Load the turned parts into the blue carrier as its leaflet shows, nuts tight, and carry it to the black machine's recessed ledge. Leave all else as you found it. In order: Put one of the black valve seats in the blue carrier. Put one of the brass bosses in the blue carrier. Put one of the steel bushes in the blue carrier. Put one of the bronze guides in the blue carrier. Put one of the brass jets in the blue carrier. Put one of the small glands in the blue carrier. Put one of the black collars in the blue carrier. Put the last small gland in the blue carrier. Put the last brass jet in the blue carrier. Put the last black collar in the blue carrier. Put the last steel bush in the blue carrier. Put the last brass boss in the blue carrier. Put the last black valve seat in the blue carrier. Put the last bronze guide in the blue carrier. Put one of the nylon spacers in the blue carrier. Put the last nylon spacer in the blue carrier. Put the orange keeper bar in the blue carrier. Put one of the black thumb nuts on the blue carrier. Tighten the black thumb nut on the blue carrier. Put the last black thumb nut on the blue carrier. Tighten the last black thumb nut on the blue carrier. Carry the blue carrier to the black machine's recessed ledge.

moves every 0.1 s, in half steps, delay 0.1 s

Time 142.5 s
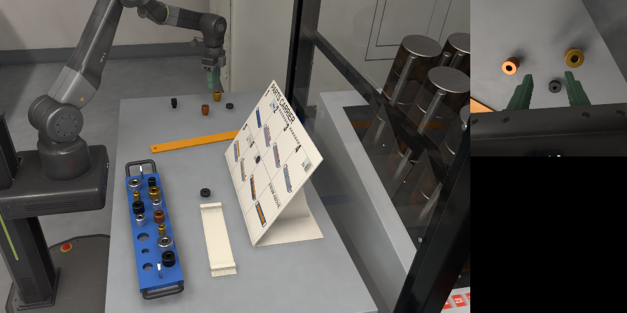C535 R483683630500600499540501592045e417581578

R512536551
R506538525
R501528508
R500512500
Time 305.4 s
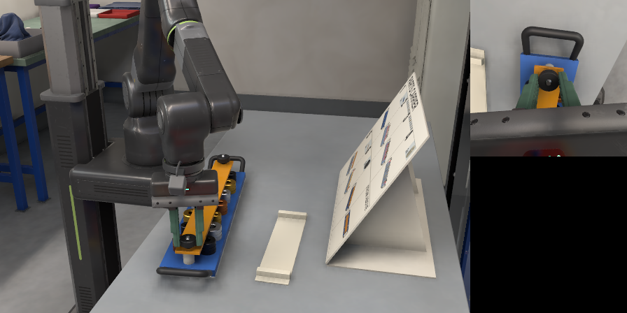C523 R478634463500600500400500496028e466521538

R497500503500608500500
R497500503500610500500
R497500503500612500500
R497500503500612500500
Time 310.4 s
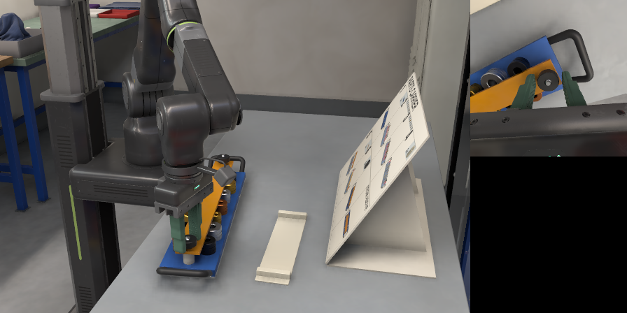C523 R478634463500600500461500408038e466522538

R499498503499390498500
R499498503499392498500
R499498503500392500500
R501498502500390500500
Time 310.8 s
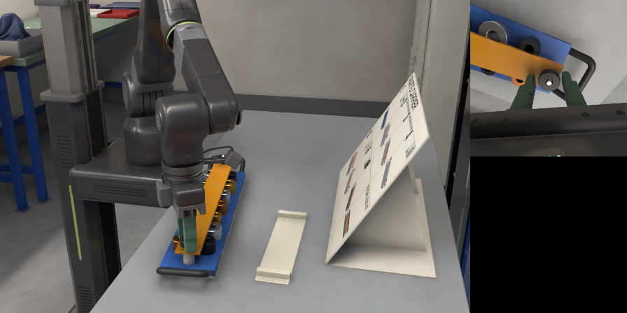C523 R478634463501600500531500405038e466521538

R501498502500390500500
R499498503500392500500
R499498503500392500500
R498498501500392500500
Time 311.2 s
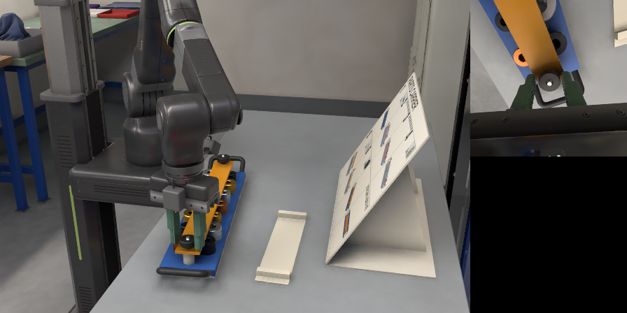C523 R478634463500600501594500466038e466522538

R498498501500392500500
R501500502500390500500
R501500502499390498500
R499498503499392498500
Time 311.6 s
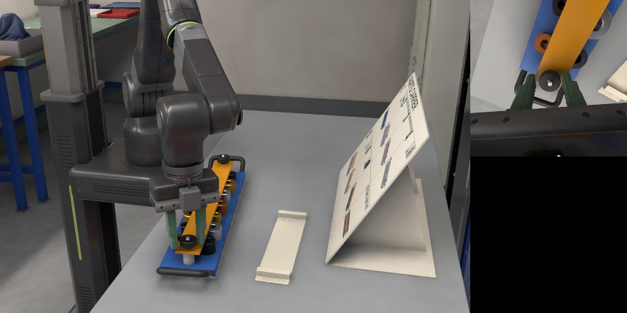C523 R478634463500600500589500545038e466522538

R499498503500392500500
R499498503498392501500
R501498502498392501500
R499498503500390500500
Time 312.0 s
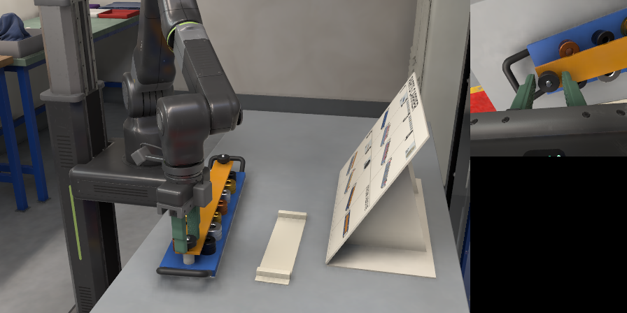C523 R478634463500600500529500596038e466521538

R501498502500390500500
R498498501500392500500
R499498503500392500500
R499500503500392500500
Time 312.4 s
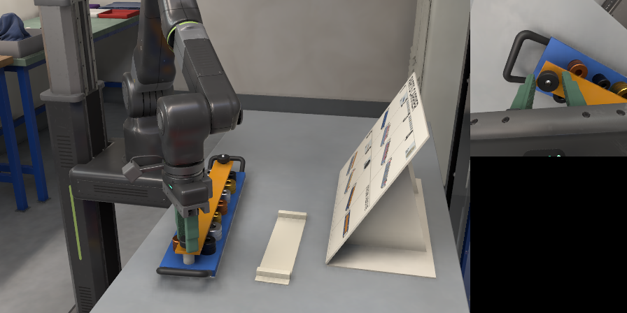C523 R478634463500600500450500587038e466521538

R501498502499390498500
R501498502499390498500
R498498501498396501500
R499498503498432501500
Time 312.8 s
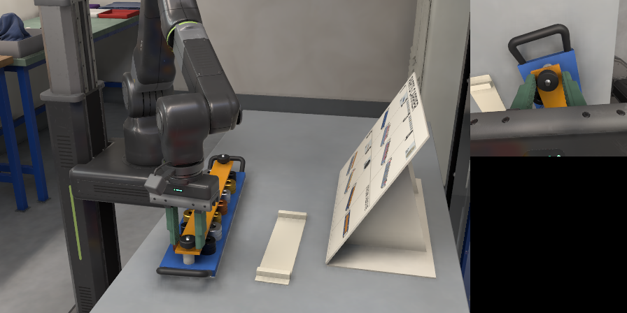C523 R478634463500600500403500523038e466521538

R501498502500474500500
hold
hold
R499498503500502500462
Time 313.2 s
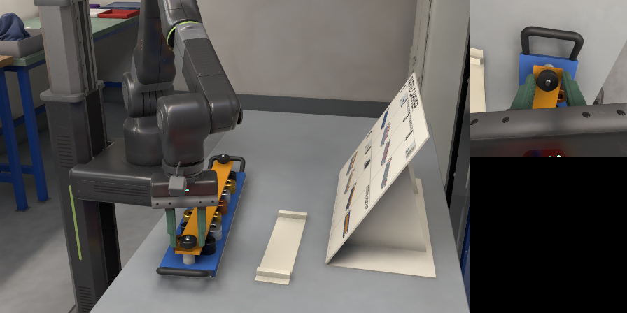C523 R478634463500600500400500492038e466521538

hold
hold
hold
hold
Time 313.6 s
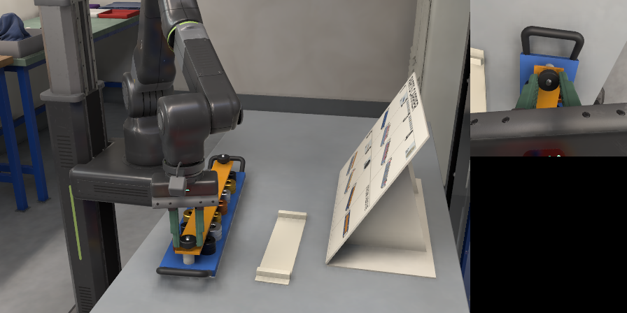C523 R478634463500600500400500493028e466521538

hold
R498498501500504500500
R496498501500540500500
R496498501500582500500
R496498501500606500500
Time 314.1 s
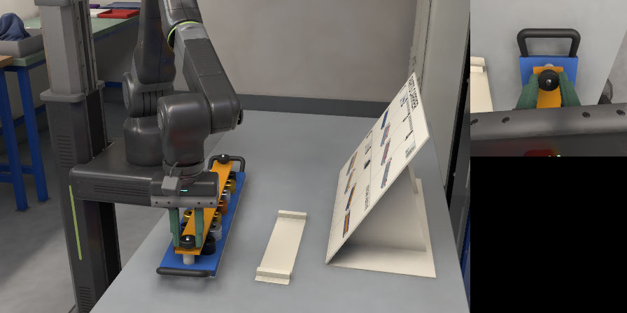C523 R478634463500600500401500513028e466521538

R496498501500610500500
R496498501500610500500
R496498501500610500500
R496500501500612500500
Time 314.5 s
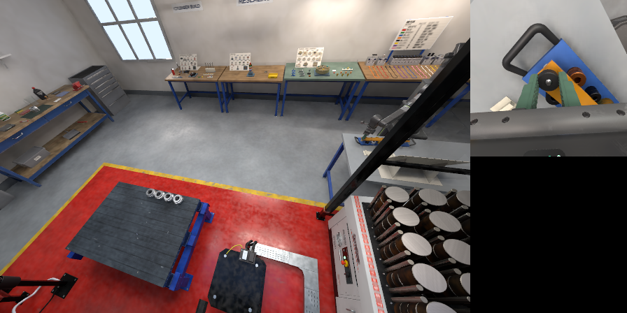C550 R790818538500600500582500557028e865705548

R501500504500612500500
R501500504500610500500
R501500504502610499500
R503500503502610499500
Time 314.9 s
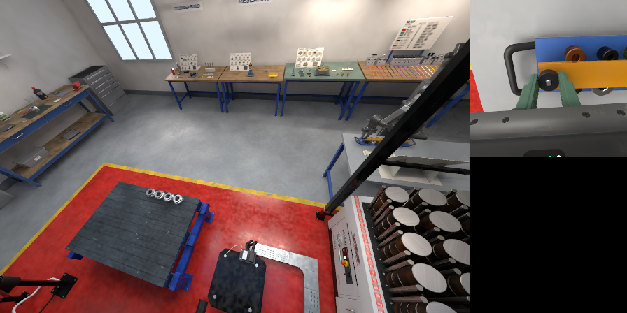C550 R790818538500600500598500480028e865705548

R503500503500610500500
R503500503500612500500
R503500503500612500500
R503500503500610500500
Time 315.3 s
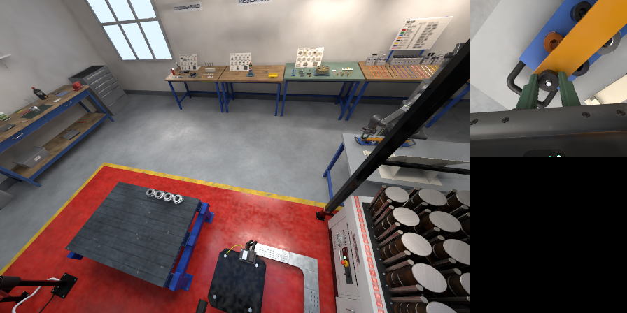C550 R790818538500600500552500415028e865705548

R503500503500610500500
R503500503500610500500
R503500503500610500500
R503500503500612500500
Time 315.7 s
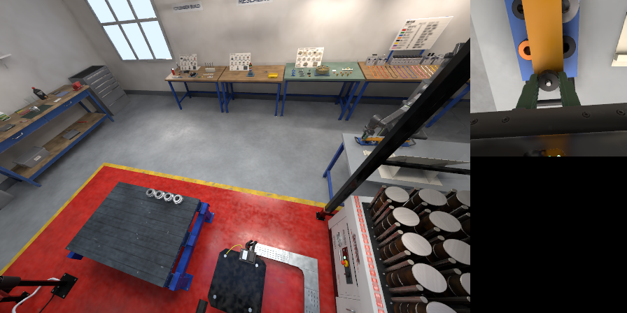C550 R790818538500600500474500403028e865705548

R503500503500612500500
R503500503500610500500
R503500503500610500500
R503500503500612500500
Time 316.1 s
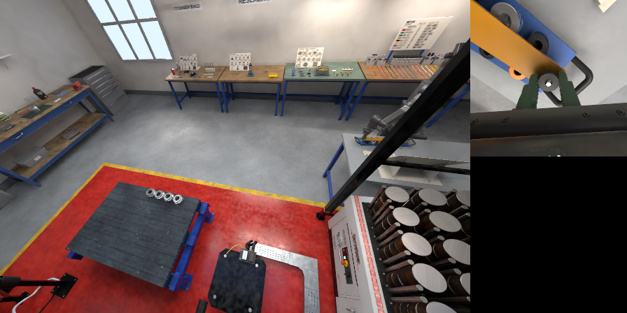C550 R790818538500600500412500452028e865705548

R503500503500612500500
R503500501500612500500
R503500501500608500500
R503500501500586500500
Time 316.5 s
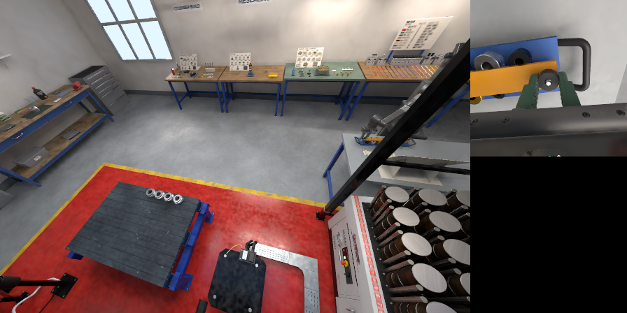C550 R790818539500600500405500530028e865705548

R503500501500560500500
R500500500500544500500
R500498500498540501500
R500498500499538503500
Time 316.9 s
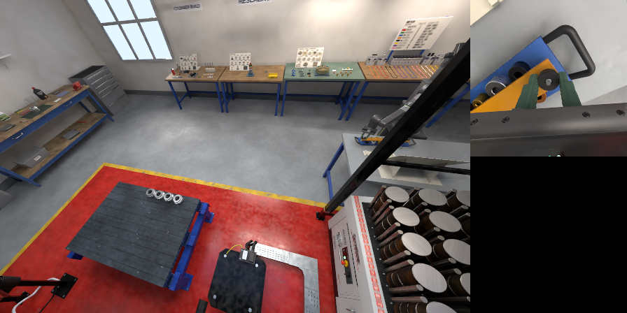C550 R790818539500600500425500567029e865705548

R501498502501536502500
R501498502500522500500
R501498502500510500500
hold
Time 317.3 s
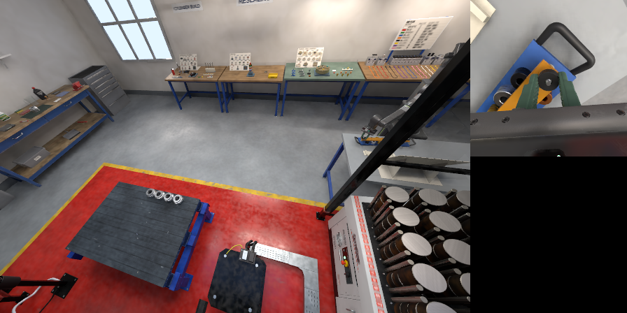C550 R790818539500600499440500580028e865705548

hold
R501498502500504500514
R501498502500502500510
hold
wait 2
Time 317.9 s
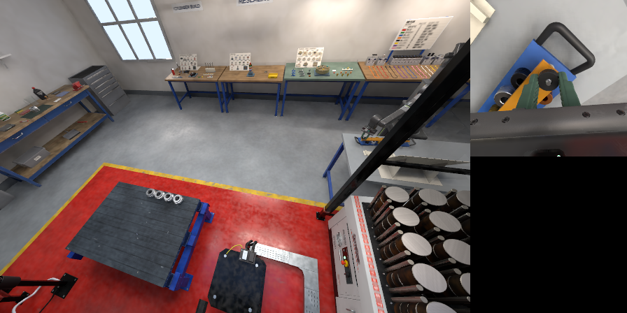C550 R790818539500600499440500580029e865705548

hold
R502492499500496500500
R502476499500486500500
R502460499500478500500
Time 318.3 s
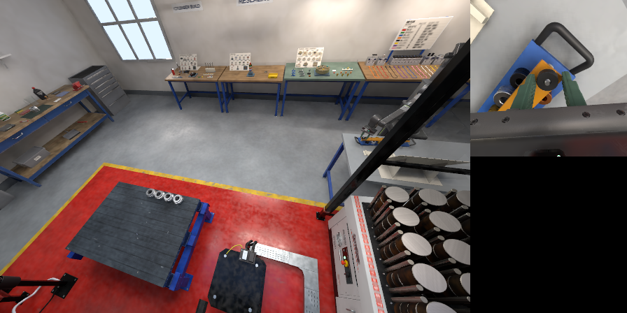C550 R790817539500600500440500580037e865705548

R503452501500474500500
R503452501500470500500
R503452501500470500500
R503454501500472500500
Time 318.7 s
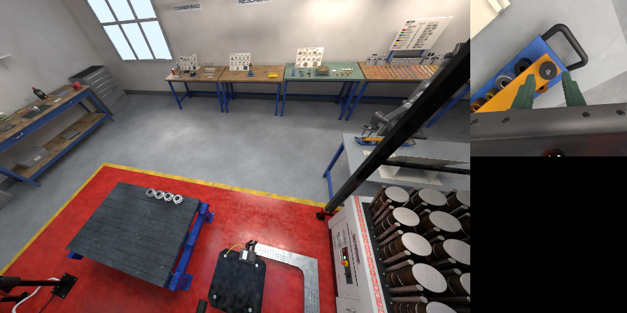C550 R790808539500600500426500567037e869702550

R502456499500474500500
R502468499500462500500
R503484501500430500500
R503494501500406500500
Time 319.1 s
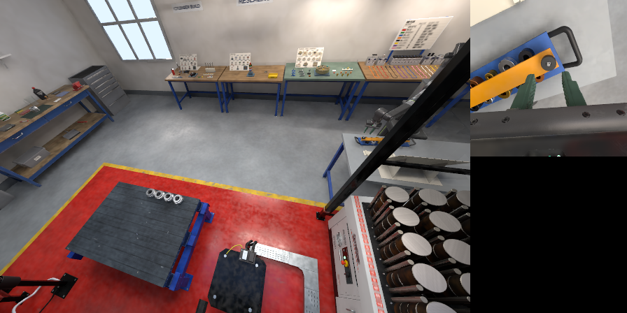C550 R790800539500600500412500548037e872699551

R503498501500396500500
R502498499500394500500
R502498499498396501500
R503500501498396501500
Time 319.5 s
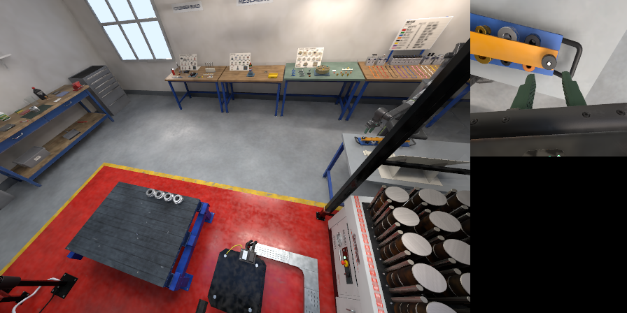C550 R790799539500600500403500476037e872699551

R503500501501394502500
R503498501501394502500
R502498499500396500500
R501498502500396500500
